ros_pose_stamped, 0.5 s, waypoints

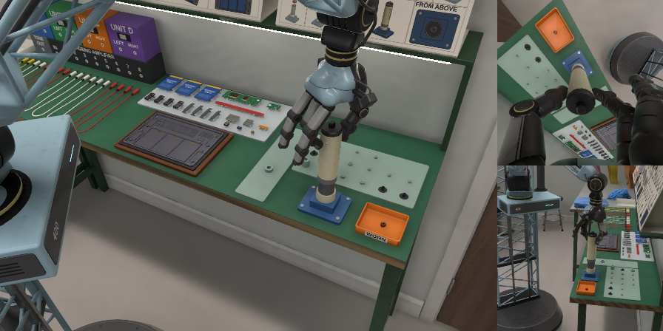R 703 116 208, -4 -2 -100, -97 -25 4, 38, tips 0 -32 175, 30 94 176, 0 29 177, -30 95 176. Base. Camera 435 -570 773, 10 74 -66, 98 -18 -6
pose: {position: {x: 0.7025, y: 0.1165, z: 0.2079}, orientation: {x: 0.789, y: -0.614, z: -0.012, w: 0.019}}
gripper: {position: 0.0382}
thumb: {thumb_x: 0.0000, thumb_y: -0.0323, thumb_z: 0.1751}
index: {index_x: 0.0303, index_y: 0.0942, index_z: 0.1764}
middle: {middle_x: 0.0000, middle_y: 0.0292, middle_z: 0.1775}
ring: {ring_x: -0.0303, ring_y: 0.0950, ring_z: 0.1760}
base: {forward: 0.0000, left: 0.0000, turn_left: 0.000}

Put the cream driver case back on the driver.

pose: {position: {x: 0.7033, y: 0.1167, z: 0.1752}, orientation: {x: 0.789, y: -0.614, z: -0.010, w: 0.017}}
gripper: {position: 0.0231}
thumb: {thumb_x: 0.0000, thumb_y: -0.0093, thumb_z: 0.1672}
index: {index_x: 0.0303, index_y: 0.0951, index_z: 0.1763}
middle: {middle_x: 0.0000, middle_y: -0.0063, middle_z: 0.1630}
ring: {ring_x: -0.0303, ring_y: 0.0954, ring_z: 0.1759}
base: {forward: 0.0002, left: 0.0000, turn_left: 0.000}
